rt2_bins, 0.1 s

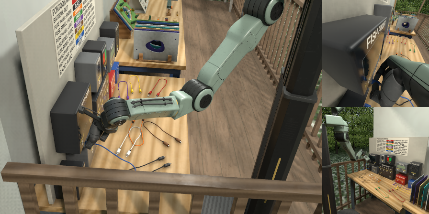R 599 437 187, 40 26 -88, 23 -96 -18, 0, tips 22 42 128, 25 68 131, 8 54 76, -14 52 68. Base. Camera 131 1264 964, 20 -82 -54, -96 -27 6

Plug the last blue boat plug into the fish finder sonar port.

0 128 128 128 128 128 128 255 128 128 128 128 128 128 128 128 128 128 128 128 128 128 128
